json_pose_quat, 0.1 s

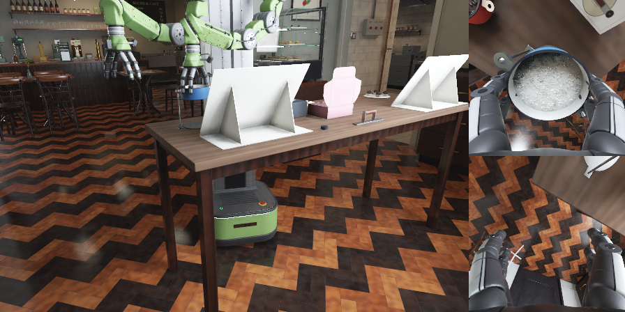R 408 -536 1052, 0 0 -100, 67 74 0, 126, tips 18 -74 147, 18 74 147, -18 74 147, -18 -74 147. L 369 -249 982, 0 0 -100, 83 -55 0, 112, tips 19 67 147, 18 -61 148, -18 -61 148, -18 66 146. Base. Camera 1716 -328 1160, -92 17 -34, 19 98 -2
{"right": {"position": [0.408, -0.536, 1.052], "rotation": [0.002, 0.362, 0.932, 0.000], "gripper": 0.126, "thumb": [0.018, -0.074, 0.147], "index": [0.018, 0.074, 0.147], "middle": [-0.018, 0.074, 0.147], "ring": [-0.018, -0.074, 0.147]}, "left": {"position": [0.369, -0.249, 0.982], "rotation": [0.000, 0.881, 0.473, 0.000], "gripper": 0.112, "thumb": [0.019, 0.067, 0.147], "index": [0.018, -0.061, 0.148], "middle": [-0.018, -0.061, 0.148], "ring": [-0.018, 0.066, 0.146]}, "base": [0.000, 0.000, 0.000]}

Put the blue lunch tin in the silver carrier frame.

{"left": {"position": [0.368, -0.249, 0.942], "rotation": [0.000, 0.881, 0.473, 0.001], "gripper": 0.098, "thumb": [0.017, 0.044, 0.151], "index": [0.021, -0.012, 0.145], "middle": [-0.015, -0.013, 0.145], "ring": [-0.015, 0.012, 0.145]}}
